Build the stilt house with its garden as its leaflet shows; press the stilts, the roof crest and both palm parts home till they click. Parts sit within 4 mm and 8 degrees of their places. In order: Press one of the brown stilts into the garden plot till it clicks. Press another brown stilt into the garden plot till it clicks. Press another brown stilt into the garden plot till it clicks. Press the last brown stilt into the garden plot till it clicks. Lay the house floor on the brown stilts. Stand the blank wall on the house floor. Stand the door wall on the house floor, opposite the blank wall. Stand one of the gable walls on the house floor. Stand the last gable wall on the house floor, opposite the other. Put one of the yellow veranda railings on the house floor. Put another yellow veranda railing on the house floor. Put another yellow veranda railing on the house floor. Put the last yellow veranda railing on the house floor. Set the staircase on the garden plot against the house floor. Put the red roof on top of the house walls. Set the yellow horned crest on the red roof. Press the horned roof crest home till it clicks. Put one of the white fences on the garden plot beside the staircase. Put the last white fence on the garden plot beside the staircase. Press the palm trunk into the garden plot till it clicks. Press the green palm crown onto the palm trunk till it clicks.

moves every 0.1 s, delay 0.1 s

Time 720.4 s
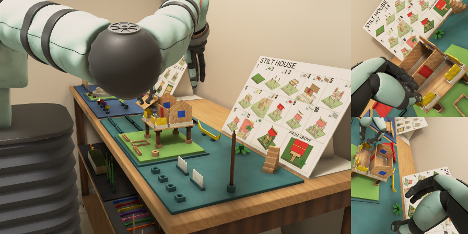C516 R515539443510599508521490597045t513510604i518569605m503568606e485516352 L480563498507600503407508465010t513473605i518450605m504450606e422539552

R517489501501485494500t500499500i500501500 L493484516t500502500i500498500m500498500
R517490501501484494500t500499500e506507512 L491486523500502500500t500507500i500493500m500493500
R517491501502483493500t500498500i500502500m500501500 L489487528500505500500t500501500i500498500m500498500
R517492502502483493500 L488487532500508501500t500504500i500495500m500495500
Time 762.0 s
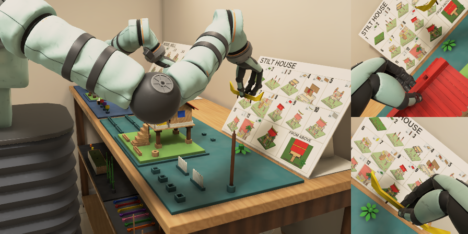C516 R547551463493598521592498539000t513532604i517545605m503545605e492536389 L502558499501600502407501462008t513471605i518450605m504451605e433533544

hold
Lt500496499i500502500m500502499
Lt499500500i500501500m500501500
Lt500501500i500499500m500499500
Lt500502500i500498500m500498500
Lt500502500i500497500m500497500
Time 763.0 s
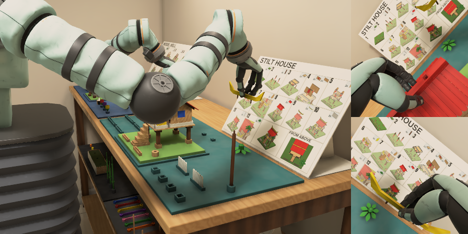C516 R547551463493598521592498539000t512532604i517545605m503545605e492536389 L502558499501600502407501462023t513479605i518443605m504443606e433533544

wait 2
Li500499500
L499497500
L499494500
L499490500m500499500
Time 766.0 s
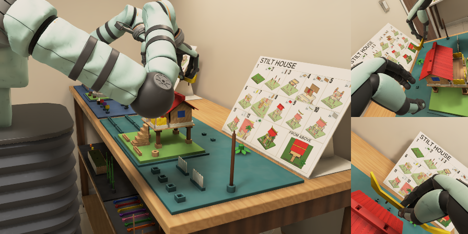C516 R506545492495597523592496539000t513532604i517545605m503545605e489539410 L484542533496595470410510543030t512482605i518439605m504440606e399535568

R486503508 L497498503
R490506506 L498499501
R493509503
R496509501
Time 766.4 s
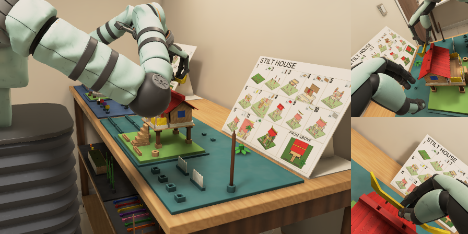C516 R501547496495597523592496540000t513532604i517545605m503545605e487541412 L483542535495595469411510545030t512482605i518439605m504440606e399535569

R498506500
R499503500 L499498499
R499501499500500499500
hold
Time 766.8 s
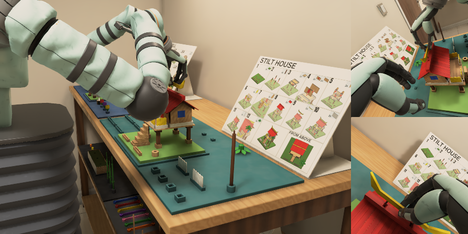C516 R500550497495597523592496540000t513532604i517545605m503545605e486542412 L483542535495595469411510545030t512482605i518439605m504440606e398534569

hold
R500498499
hold
L500498497
hold
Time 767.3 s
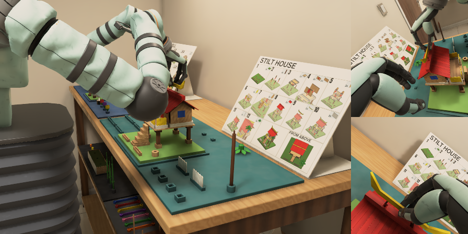C516 R500550497495597523592495540000t513532604i517545605m503545605e486542412 L483542535495595469411510545030t512482605i518439605m504440606e399534569

L500499498
L500499498
hold
hold
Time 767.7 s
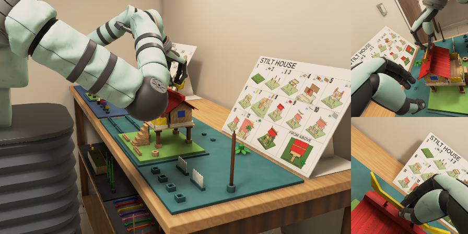C516 R500550497495597523592495540000t513532604i517545605m503545605e486542412 L483542534495595469411510545030t512482605i518439605m504440606e399535568

R499499497501500499500
R499500497501500497500
R499501497
R499501498
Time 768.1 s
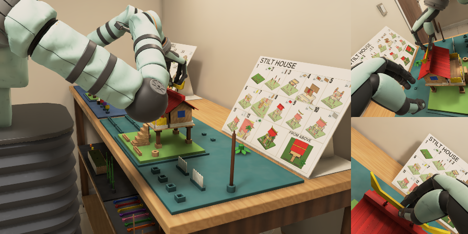C516 R500551496498597523591493540000t513532604i517545605m503545605e486543411 L483542534495595469411510545030t512482605i518439605m504440606e399535568

R499501499
R499501499
R500501499
R500501499
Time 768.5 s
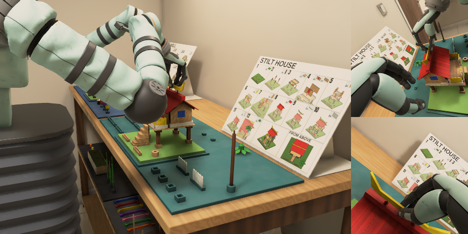C516 R500552496498597523592493540000t513532604i517545605m503545605e486543411 L483542534495595469411510545030t512482605i518439605m504440606e399535568

R499501498
R499500498
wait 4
R500498498
hold
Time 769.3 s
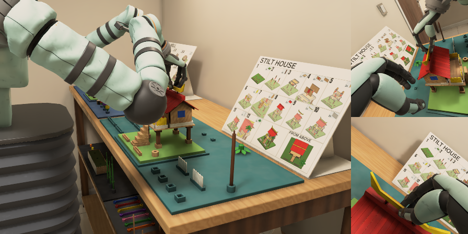C516 R500553496498597523592493540000t513532604i517545605m503545605e486544410 L483542534495595469411510545030t512482605i518439605m504440606e399535568

R500499498
hold
hold
R499499499
R499500499
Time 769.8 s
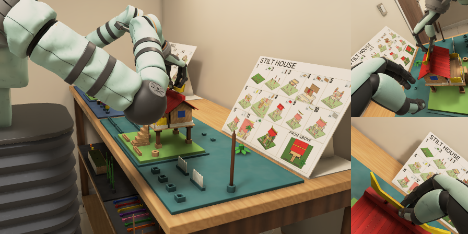C516 R500553496498597523592493540000t513532604i517545605m503545605e486544410 L483542534495595469411510545030t512482605i518439605m504440606e399535568

hold
R499500498
R499501498
hold
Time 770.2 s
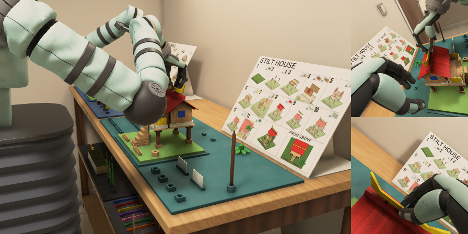C516 R500554496498597523592493540000t513532604i517545605m503545605e485544410 L483542534495595469411510545030t512482605i518439605m504440606e399535568

R499500499
hold
R499499499499500500500
Rt501508497m501499499
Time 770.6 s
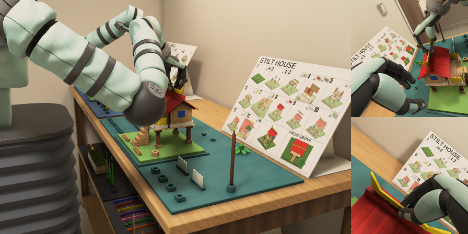C516 R500554496498597523592492540000t513532604i517545605m503545605e485544410 L483542534495595469411510545030t512482605i518439605m504440606e399535568

hold
hold
hold
Rt500504499i500497499m500499500
